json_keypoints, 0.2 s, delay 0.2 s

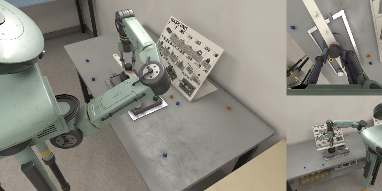R 613 275 151, 0 0 -100, 89 -46 0, 34. Base. Camera 214 -572 824, 36 63 -69, 87 -50 0
{"arm": {"points": [612.2, 275.2, 270.8, 588.3, 287.5, 150.7, 636.8, 262.6, 150.8]}, "base": [0.0, 0.0, 0.000]}

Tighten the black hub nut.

{"arm": {"points": [613.1, 276.2, 268.9, 607.1, 301.3, 148.8, 619.2, 250.3, 149.0]}, "base": [0.1, 0.1, 0.000]}
